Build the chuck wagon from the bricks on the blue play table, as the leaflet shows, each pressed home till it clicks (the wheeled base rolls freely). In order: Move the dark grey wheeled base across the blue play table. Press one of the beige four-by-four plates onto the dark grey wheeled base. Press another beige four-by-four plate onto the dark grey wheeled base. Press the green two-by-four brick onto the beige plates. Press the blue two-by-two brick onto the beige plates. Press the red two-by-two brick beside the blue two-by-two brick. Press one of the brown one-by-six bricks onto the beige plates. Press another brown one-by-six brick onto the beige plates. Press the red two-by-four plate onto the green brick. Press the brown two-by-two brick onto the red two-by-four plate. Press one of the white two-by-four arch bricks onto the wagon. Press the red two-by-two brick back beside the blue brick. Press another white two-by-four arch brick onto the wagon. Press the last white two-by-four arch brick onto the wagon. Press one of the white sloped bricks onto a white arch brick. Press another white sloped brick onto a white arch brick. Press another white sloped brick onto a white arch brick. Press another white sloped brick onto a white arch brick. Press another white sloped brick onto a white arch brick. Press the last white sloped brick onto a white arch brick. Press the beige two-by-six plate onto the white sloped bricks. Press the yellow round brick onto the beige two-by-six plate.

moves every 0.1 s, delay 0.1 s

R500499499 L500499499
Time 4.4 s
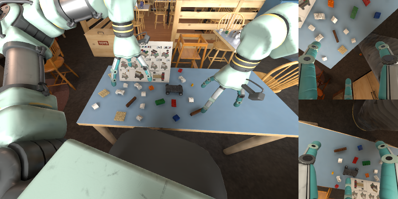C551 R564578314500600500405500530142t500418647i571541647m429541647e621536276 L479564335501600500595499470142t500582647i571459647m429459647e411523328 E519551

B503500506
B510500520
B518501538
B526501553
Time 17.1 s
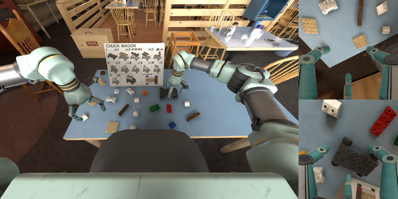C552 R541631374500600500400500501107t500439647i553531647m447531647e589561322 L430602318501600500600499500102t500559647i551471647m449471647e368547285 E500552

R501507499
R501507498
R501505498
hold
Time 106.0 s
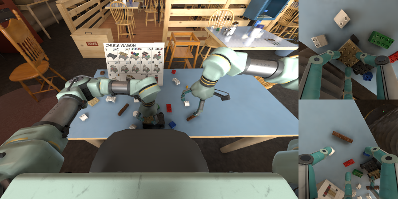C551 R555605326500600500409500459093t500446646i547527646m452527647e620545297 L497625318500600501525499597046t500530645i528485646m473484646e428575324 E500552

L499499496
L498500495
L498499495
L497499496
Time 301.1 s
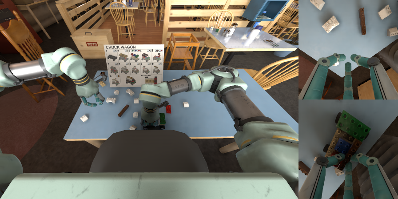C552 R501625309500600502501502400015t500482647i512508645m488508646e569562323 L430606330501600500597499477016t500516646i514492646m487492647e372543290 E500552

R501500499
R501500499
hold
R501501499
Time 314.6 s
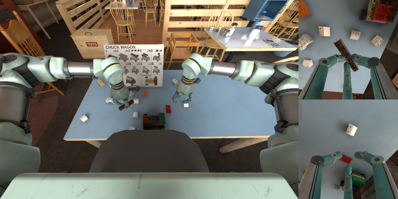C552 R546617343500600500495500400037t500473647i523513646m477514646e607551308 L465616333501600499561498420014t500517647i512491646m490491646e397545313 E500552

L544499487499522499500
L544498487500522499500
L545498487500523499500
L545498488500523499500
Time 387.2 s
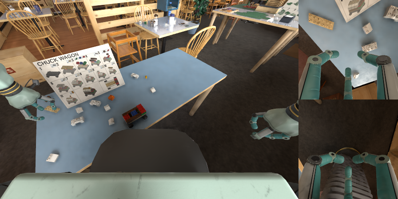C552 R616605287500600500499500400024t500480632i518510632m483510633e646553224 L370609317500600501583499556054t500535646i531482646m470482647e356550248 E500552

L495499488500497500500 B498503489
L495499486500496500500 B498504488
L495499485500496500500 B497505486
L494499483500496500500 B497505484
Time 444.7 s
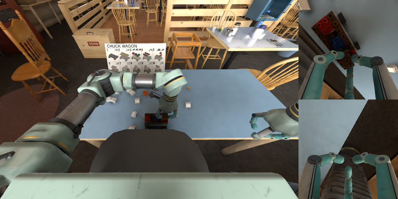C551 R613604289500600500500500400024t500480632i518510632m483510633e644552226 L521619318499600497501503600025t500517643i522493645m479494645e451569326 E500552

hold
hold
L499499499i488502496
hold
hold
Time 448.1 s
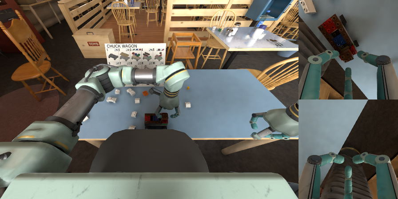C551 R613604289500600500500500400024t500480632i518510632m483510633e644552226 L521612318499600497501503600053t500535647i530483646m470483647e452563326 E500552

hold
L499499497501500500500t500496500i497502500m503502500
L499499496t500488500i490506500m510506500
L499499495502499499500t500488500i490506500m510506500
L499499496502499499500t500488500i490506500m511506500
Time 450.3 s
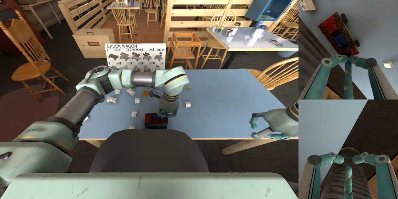C551 R613604289500600500500500400024t500480632i518510632m483510633e644552226 L521614317500600501500499600002t500509645i508495645m493496645e452565326 E500552

Lt500506503i504498503m495497503
L498510499i505497503m494497503
L498510499t500507504
L498511499t500508504i506497504m493496504
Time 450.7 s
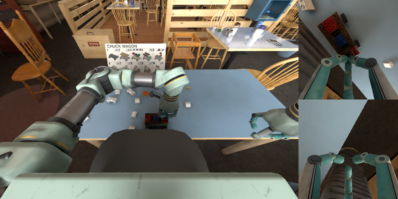C551 R613604289500600500500500400024t500480632i518510632m483510633e644552226 L521615317500600501500499600002t500509645i508495645m492495645e452565327 E500552

Lm492496504
Lt500509505i507496505
Lt500510505m491495505
Li508496505m491495505
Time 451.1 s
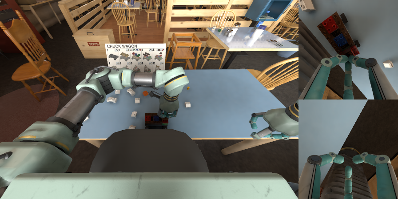C551 R613604289500600500500500400024t500480632i518510632m483510633e644552227 L521615317501600501500499600002t500509645i508495645m492495645e452565327 E500552

Lt500511505i509495505m491495505
hold
Lt500512505i510494505m490494505
hold
L499500500500500500500t500513506i511494506m489494506
L498501500t500514506m489493506
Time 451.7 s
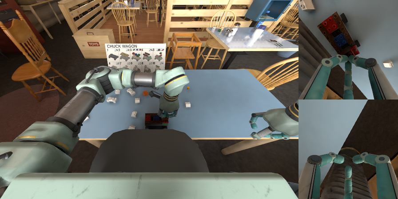C551 R613604289500600500500500400024t500480632i518510632m483510633e644552227 L521614317501600501500499600003t500509645i508495645m492495645e452565327 E500552

L498503499i512494505m489494505
L498502499t500497499m490495504
L498499498t500491496
L498496498t500491496
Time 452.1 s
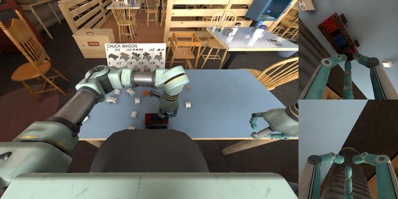C551 R613604289500600500500500400024t500480632i518510632m483510633e644552226 L521614317501600501500499600015t500521651i511493647m489493648e452565326 E500552

L498494498
L499494498i496502498m496497501
Li492504497m499499500
Li492504497m506503497
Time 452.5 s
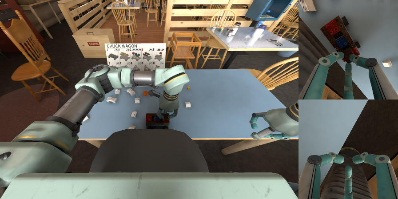C551 R613604289500600500500500400024t500480632i518510632m483510633e644552226 L521613317501600501500499600021t500512647i518490650m481490651e451564326 E500552

L499498499m508504497
Li498501499
Lm504502498
L499498499t500504500i503498499m498499499
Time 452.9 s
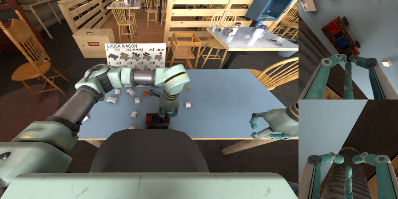C551 R613604289500600500500500400024t500480632i518510632m483510633e644552226 L521612317500600501500499600010t500512647i511494647m488493648e452563326 E500552

L499495499t500512500i510494499m490494499
L499490500500499500500t500520500i517490500m483490500
L496486502500498500500t500524500i522487500m478487500
L492485506500495500500t500526500i524486500m477486500
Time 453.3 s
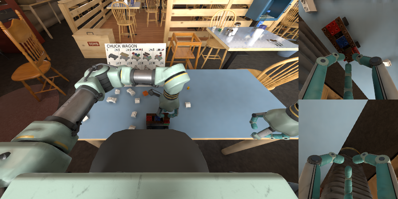C551 R613604289500600500500500400024t500480632i518510632m483510633e644552226 L521611317500600501500499600030t500524647i519489646m480489646e452563327 E500552

L486487511500489500500t500520500i519489500m481489500
L482490516500483500500
L479494519499479500500
L478497521500477500500
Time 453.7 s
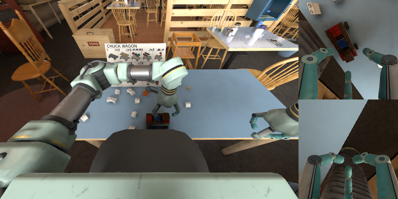C551 R613604289500600500500500400024t500480632i518510632m483510633e644552226 L517607320500600501490499600084t500551647i543475647m457475647e448560327 E500552

L477499521500476500500
L477499521500475501500
L476499521500475500500
L476499521500475500500
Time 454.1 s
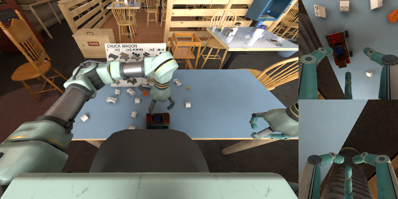C551 R613604289500600500500500400024t500480632i518510632m483510633e644552226 L511607326500600500466500594088t500552647i545474647m455474647e442561327 E500552

L475500521500475500500e479500498
L475501521500475500500
L475501521500475500500
L476501521500475500500
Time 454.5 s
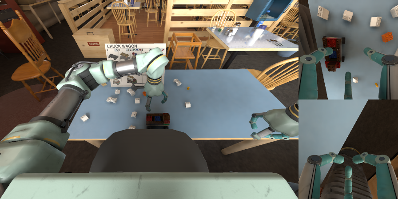C551 R613604289500600500500500400024t500480632i518510632m483510633e644552226 L504607333500600500442500581088t500552647i545474647m455474647e435562326 E500552

L476500521500476500500
L477499521500476500500
L477499521500476500500e484498498
L477499521500475500500
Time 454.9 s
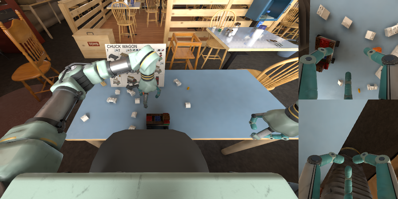C551 R613605288500600500500500400024t500480632i518510632m483510633e644552225 L496608340500600500422500563088t500552647i545474647m455474647e429563325 E500552

L476499521500475500500
L476499520500475500500
L476499521500475500500
L476500521500475500500
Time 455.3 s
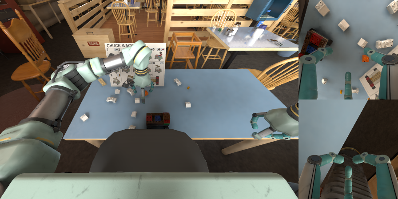C551 R613604288500600500500500400024t500480632i518510632m483510633e644552225 L489607347500600500408500540088t500552647i545474647m455474647e424562325 E500552

L477500521500475500500e489496497
L477500521501475500500
L476500521501476500500
L476501521501476500500
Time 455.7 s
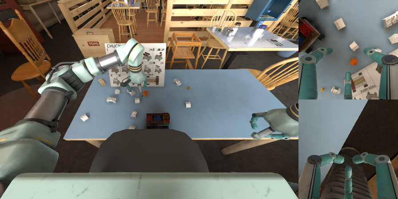C552 R614605289500600500500500400024t500480632i518510632m483510633e645552226 L483609354500600499401500514088t500552647i545474647m455474647e421562324 E500552

L475501522500476500500
L475500522500475500500
L476499521500475500500
L477499521500475500500e495494500
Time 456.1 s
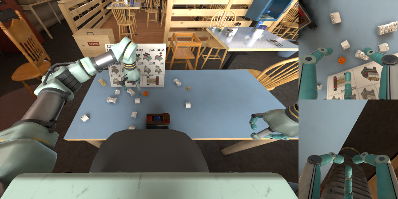C552 R614606289500600500500500400024t500480632i518510632m483510633e645553226 L476610362500600499401500488088t500552647i545474647m455474647e418563323 E500552

L477501521500475500500
L477503521500475500500
L478507519500475500500
L480511517501476500500
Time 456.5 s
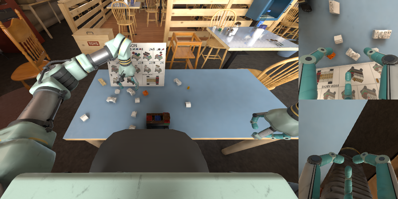C552 R614604289500600500500500400024t500480632i518510632m483510633e645553226 L469609368500600499408500461088t500552647i545474647m455474647e416561323 E500552

L484518513501476500500
L488523508501476500500
L493526504500481500500
L496526501500487500500
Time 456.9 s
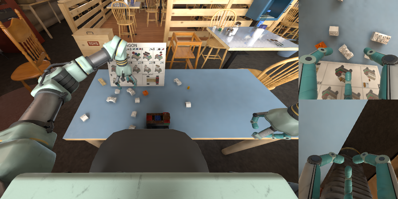C552 R614604289500600500500500400024t500480632i518510632m483510633e645553226 L464614373500600499421500438088t500552647i545474647m455474647e416564322 E500552

L498522500500493500500
L499518499
hold
hold
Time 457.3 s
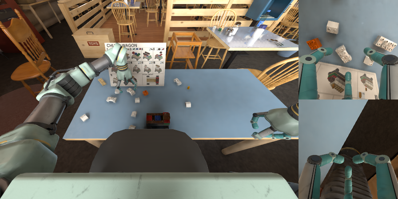C552 R614604289500600500500500400024t500480632i518510632m483510633e645553226 L463622374500600499429500430088t500552647i545474647m455474647e416570322 E500552

L499501499
hold
hold
hold
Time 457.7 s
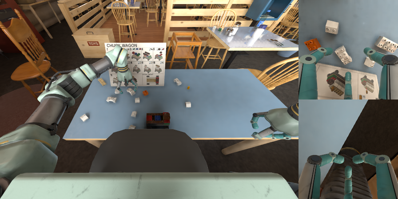C552 R614604289500600500500500400024t500480632i518510632m483510633e645553226 L463623374500600499429500429088t500552647i545474647m455474647e416571321 E500552

L499504499
L499509500
L498513500
L498515500
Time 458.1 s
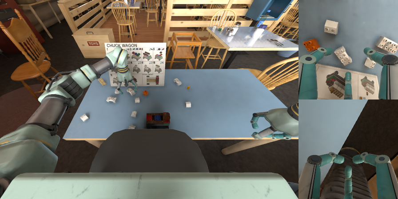C552 R614604289500600500500500400024t500480632i518510632m483510633e645553226 L463625374500600499429500429088t500552647i545474647m455474647e416572321 E500552

L498515500
L499516500500500501500
L499515500
L498515500
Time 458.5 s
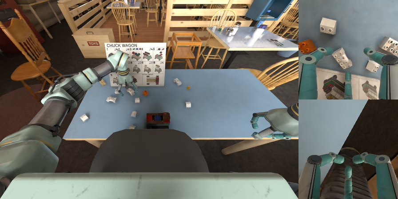C552 R614604289500600500500500400024t500480632i518510632m483510633e645553226 L463630374500600499429500429088t500552647i545474647m455474647e417574321 E500552

L498511500
hold
hold
hold
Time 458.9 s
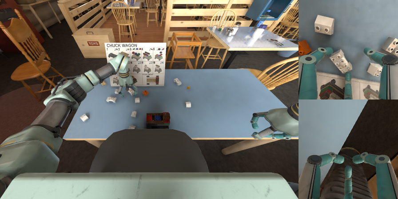C552 R614604289500600500500500400024t500480632i518510632m483510633e645553226 L462634375499600499429499429088t500552647i545474647m455474647e418577320 E500552

hold
L499500499e501497500
hold
L498500499
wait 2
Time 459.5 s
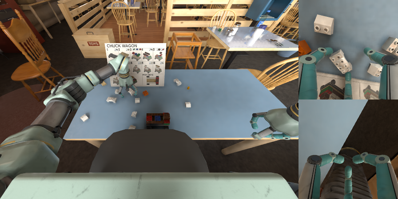C552 R614605289500600500500500400024t500480632i518510632m483510633e645553226 L462635375499600499429499429088t500552647i545474647m455474647e418577320 E500552

hold
Lt500496500i496502500m504502500
Lt500488500i490506500m510506500
Lt500488500i490506500m510506500
Lt500493500i494503500m506504500
